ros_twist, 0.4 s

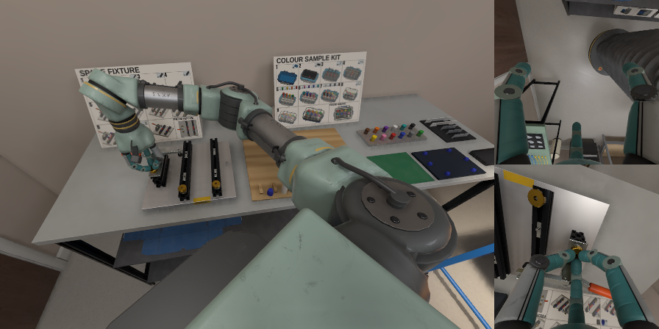R 558 -89 117, 0 0 -100, 74 67 0, 6, tips 0 -11 146, 8 7 146, -10 5 146. L 306 334 323, 0 0 -100, 0 -100 0, 142, tips 0 82 147, 71 -41 147, -71 -41 147. Base. Head -43 49. Camera 80 -51 552, 48 -45 -75, -68 -74 0

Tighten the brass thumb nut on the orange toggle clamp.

right_twist: {linear: {x: 0.003, y: 0.000, z: 0.024}, angular: {x: 0.00, y: 0.00, z: 0.71}}
right_gripper: {position: 0.010}
right_thumb: {thumb_x: 0.000, thumb_y: 0.000, thumb_z: 0.000}
right_index: {index_x: 0.003, index_y: -0.002, index_z: 0.002}
right_middle: {middle_x: 0.000, middle_y: 0.000, middle_z: 0.000}
left_twist: {linear: {x: 0.001, y: 0.000, z: 0.000}, angular: {x: 0.00, y: 0.00, z: 0.00}}
left_gripper: {position: 0.142}
left_thumb: {thumb_x: 0.000, thumb_y: 0.000, thumb_z: 0.000}
left_index: {index_x: 0.000, index_y: 0.000, index_z: 0.000}
left_middle: {middle_x: 0.000, middle_y: 0.000, middle_z: 0.000}
cmd_vel: {linear: {x: 0.000, y: 0.000}, angular: {z: 0.000}}
head: {pan: 0.00, tilt: 0.00}
